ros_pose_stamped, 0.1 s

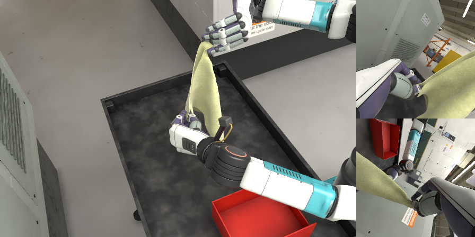R 587 -146 1234, 95 -6 -31, 4 100 -8, 0, tips 17 51 119, 22 64 123, 5 44 121, -13 49 119, -28 51 106. L 662 -131 1039, -40 -86 -31, -91 42 0, 0, tips 15 -42 123, 22 -53 121, 3 -48 123, -12 -48 119, -28 -50 106. Camera 853 437 1698, -19 -64 -74, -93 36 -8
right_pose: {position: {x: 0.5870, y: -0.1461, z: 1.2336}, orientation: {x: -0.008, y: 0.811, z: -0.043, w: 0.584}}
right_gripper: {position: 0.0000}
right_thumb: {thumb_x: 0.0170, thumb_y: 0.0510, thumb_z: 0.1192}
right_index: {index_x: 0.0219, index_y: 0.0642, index_z: 0.1229}
right_middle: {middle_x: 0.0045, middle_y: 0.0438, middle_z: 0.1213}
right_ring: {ring_x: -0.0128, ring_y: 0.0494, ring_z: 0.1194}
right_little: {little_x: -0.0281, little_y: 0.0512, little_z: 0.1065}
left_pose: {position: {x: 0.6616, y: -0.1314, z: 1.0389}, orientation: {x: 0.436, y: -0.682, z: 0.315, w: 0.496}}
left_gripper: {position: 0.0000}
left_thumb: {thumb_x: 0.0152, thumb_y: -0.0424, thumb_z: 0.1226}
left_index: {index_x: 0.0223, index_y: -0.0531, index_z: 0.1206}
left_middle: {middle_x: 0.0031, middle_y: -0.0478, middle_z: 0.1232}
left_ring: {ring_x: -0.0122, ring_y: -0.0479, ring_z: 0.1193}
left_little: {little_x: -0.0279, little_y: -0.0498, little_z: 0.1058}

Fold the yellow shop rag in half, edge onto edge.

right_pose: {position: {x: 0.5791, y: -0.1520, z: 1.2308}, orientation: {x: 0.014, y: 0.822, z: -0.039, w: 0.567}}
right_thumb: {thumb_x: 0.0166, thumb_y: 0.0537, thumb_z: 0.1177}
right_index: {index_x: 0.0211, index_y: 0.0559, index_z: 0.1212}
right_middle: {middle_x: 0.0044, middle_y: 0.0441, middle_z: 0.1210}
right_little: {little_x: -0.0281, little_y: 0.0512, little_z: 0.1066}
left_pose: {position: {x: 0.6533, y: -0.1261, z: 1.0452}, orientation: {x: 0.453, y: -0.693, z: 0.301, w: 0.473}}
left_thumb: {thumb_x: 0.0177, thumb_y: -0.0654, thumb_z: 0.1110}
left_index: {index_x: 0.0204, index_y: -0.0417, index_z: 0.1165}
left_middle: {middle_x: 0.0045, middle_y: -0.0416, middle_z: 0.1199}
left_ring: {ring_x: -0.0122, ring_y: -0.0478, ring_z: 0.1193}
left_little: {little_x: -0.0277, little_y: -0.0504, little_z: 0.1061}
